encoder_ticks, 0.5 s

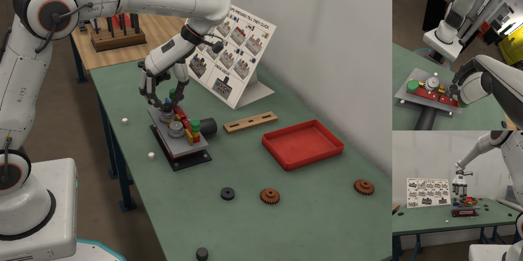R joints -23 25 83 -37 135 151, 472 205 135, 0 0 -100, -100 -2 0, 21, tips 29 47 175, 33 87 177, 8 91 178, -15 60 80, -31 59 73. Torso joints 392. Base. Camera 358 -676 755, 17 75 -64, 98 -22 0
1791,2335,2988,1627,3588,3764,21,29,47,175,33,87,177,8,91,178,-15,60,80,-31,59,73,392,0,0,2048

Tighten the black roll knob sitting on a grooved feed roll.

1676,2319,3008,1360,3616,3351,26,23,43,176,33,90,178,8,91,178,-14,57,89,-30,56,79,392,0,0,2048
